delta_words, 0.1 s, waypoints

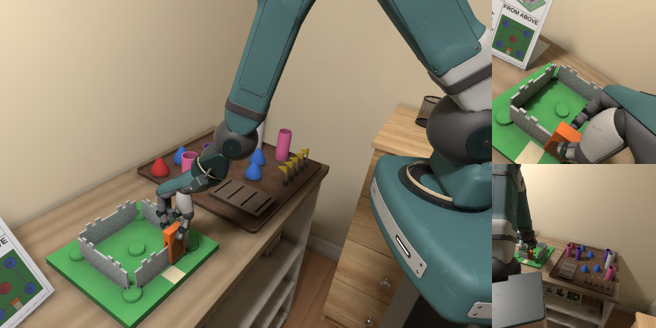R -104 464 503, -2 96 -26, -85 12 51, 7, tips 15 31 124, 16 60 125, 7 44 68. Base. Camera 557, 4 51 86, 100 -9 0

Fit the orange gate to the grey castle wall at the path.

R left 10 up 3 near 15 tipaway 0 close 7t500502500i500496498m500500500 B500500500
